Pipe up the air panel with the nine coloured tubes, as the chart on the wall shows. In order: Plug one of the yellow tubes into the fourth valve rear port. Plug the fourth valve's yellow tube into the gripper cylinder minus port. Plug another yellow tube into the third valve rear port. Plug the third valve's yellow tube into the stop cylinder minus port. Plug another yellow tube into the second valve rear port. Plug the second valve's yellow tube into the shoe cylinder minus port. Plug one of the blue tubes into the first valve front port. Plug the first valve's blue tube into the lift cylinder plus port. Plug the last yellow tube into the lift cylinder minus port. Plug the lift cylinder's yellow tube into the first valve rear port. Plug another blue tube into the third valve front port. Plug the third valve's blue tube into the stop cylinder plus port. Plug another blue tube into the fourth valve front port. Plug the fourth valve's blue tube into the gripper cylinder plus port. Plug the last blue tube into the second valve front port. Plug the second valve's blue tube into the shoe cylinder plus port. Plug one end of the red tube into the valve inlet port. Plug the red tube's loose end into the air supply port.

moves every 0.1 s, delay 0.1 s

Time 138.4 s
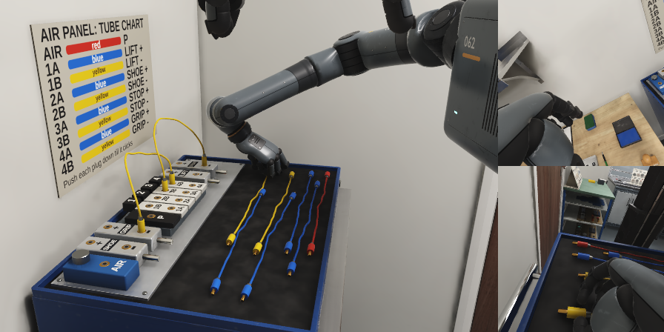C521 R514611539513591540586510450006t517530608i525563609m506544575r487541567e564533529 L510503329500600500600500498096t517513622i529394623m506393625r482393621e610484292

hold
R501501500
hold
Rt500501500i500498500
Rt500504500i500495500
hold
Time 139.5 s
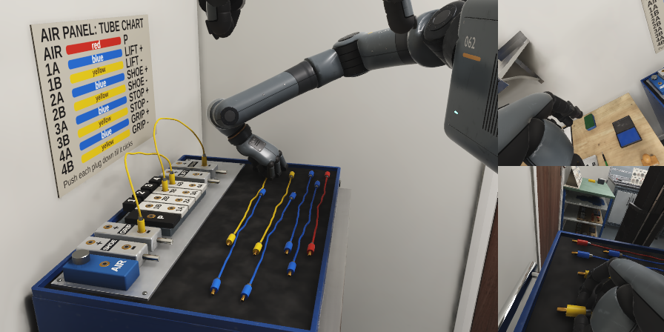C521 R514612538513591540586510450002t518532607i525558609m506544575r487541567e564534529 L510503329500600500600500498096t517513622i529394623m506393625r482393621e610484292

Rt500504500i500497499m500500497r500500497
Rm500500497r500500497
Rm500500497r500500497
Rt500503499i500497499m500500497r500500497
R500500500m500500497r500500497
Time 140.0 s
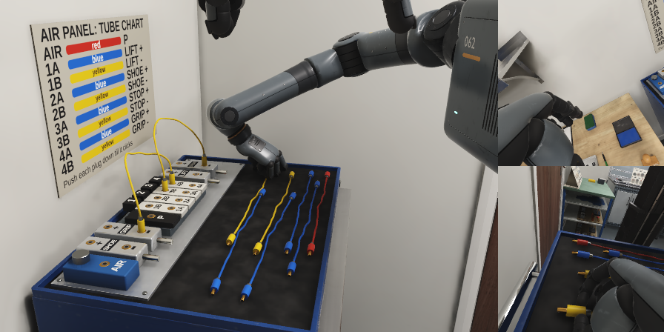C521 R514612539513591541586510450001t518533607i525557609m506544570r487541562e564534528 L510503329500600500600500498096t517513622i529394623m506393625r482393621e610484292

R500498500i500496499m500500497
R500495500i500497499m500500497r500501498
R500492500t501502500i500498499m500501499r500501500
R500491500m500500501r500501501
R500487501r500500502
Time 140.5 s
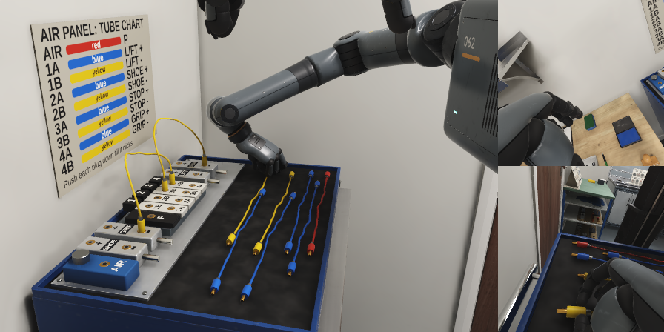C521 R514610539513591540586510450001t517533607i525557609m506544566r487541559e565533529 L510503329500600500600500498096t517513622i529394623m506393625r482393621e610484292

R500484501m500500502
R500484500
R500488500
R500493501
hold
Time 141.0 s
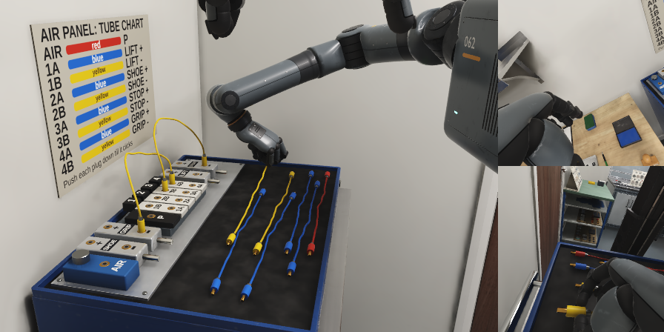C521 R514603539513591540586510450001t517533608i525557609m506544568r487541560e566529530 L510503329500600500600500498096t517513622i529394623m506393625r482393621e610484292

hold
hold
R495491495499504500500
R489482490498509500500t501503499i500497499e492490497
R483473486498514500500t501503498m500500499e486482495
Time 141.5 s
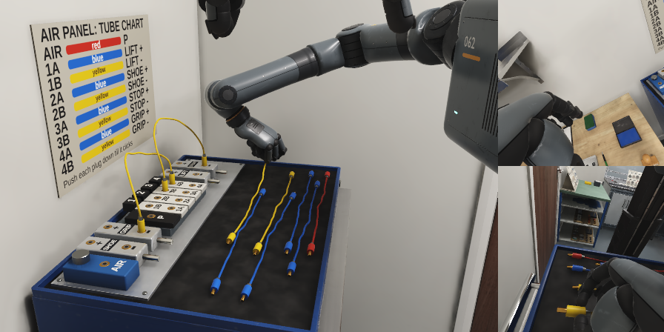C521 R513600537514591539584510446001t517533608i525557609m506544568r487541561e566529530 L510503329500600500600500498096t517513622i529394623m506393625r482393621e610484292

R479467482498518501500t501504498i500496498r500500499e485481494
R475469478496522502500m500500498e484488492
R473476475495525504500
R472484474495526505500t501505498i500496498m500500498r500501499
R473491474495526506500r500501499
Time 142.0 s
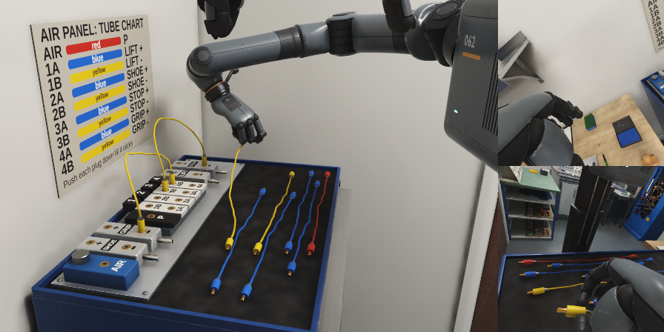C521 R500585525522594525556509417001t517533607i525557609m506544567r487541560e557522527 L510503329500600500600500498096t517513622i529394623m506393625r482393621e610483292

R473493475495526507500i500495498r500501498
R473494474494526507500t501506498m500500499
R473494473494525507500i500494497m500501498r500500498
R473495474495525508500t501507497i499493497
R474495474496525510500t501508496i499493496
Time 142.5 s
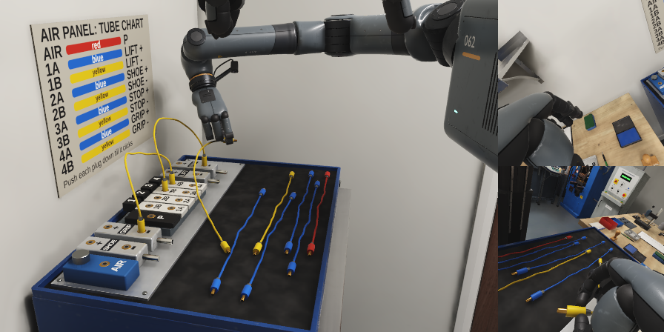C521 R484581510517598505509504400000t517534607i525556609m506545564r486542557e555523525 L510503329500600500600500498096t517513622i529394623m506393625r482393621e610484292

R476494474497525512500
R477495474499524514500
R478495474501522516500t503508497
R478495474502522518500
R479496475503521518500
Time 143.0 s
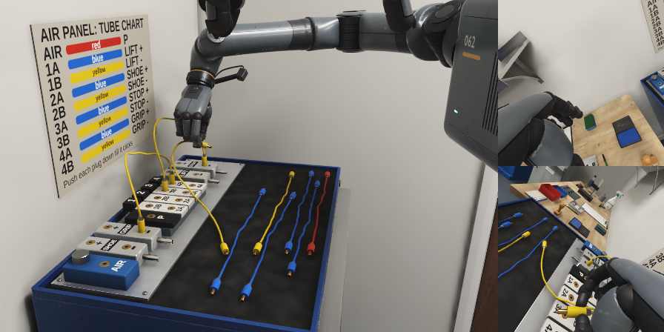C521 R469578496494600501465499407000t516534607i525556609m506545564r486542557e563521530 L510503329500600500600500498096t517513622i529394623m506393625r482393621e610484292

R480496475503520517500
R481497476502520517500
R482497477502518516500
R484496477502515515500
R485498478502514515500
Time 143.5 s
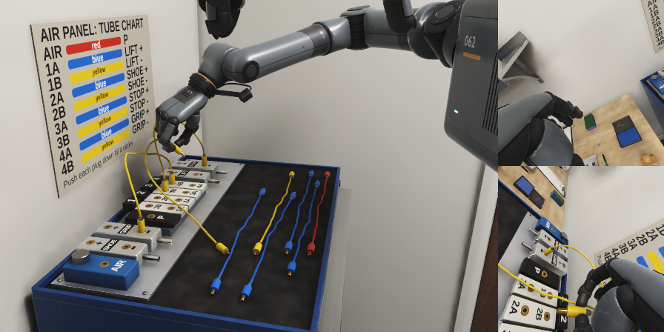C521 R457576484468594514434489425000t517534607i525556609m506545564r486542557e567519532 L510503329500600500600500498096t517513622i529394623m506393625r482393621e610484292

R487507484504515515500e499547493
R489515491507515516500e501556489
R492524499509514517500
R495529502511513516500
R497531504511512515500
